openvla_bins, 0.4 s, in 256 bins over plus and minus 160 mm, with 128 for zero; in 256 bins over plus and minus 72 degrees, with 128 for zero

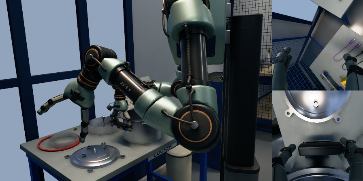R -79 190 1291, 3 98 21, -71 -12 70, 111, tips 0 -64 145, 12 63 146, -12 64 146. L -221 100 729, -53 79 30, 82 57 -8, 126, tips 0 75 145, 12 -74 147, -12 -74 147. Base. Camera 556, -4 -98 -20

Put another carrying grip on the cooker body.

128 120 126 128 128 128 223 128 128 128 128 128 128 128 128 128 128 128 128 128 128 128 255 128 128 128 128 128 128 128 128 128 128 128 128
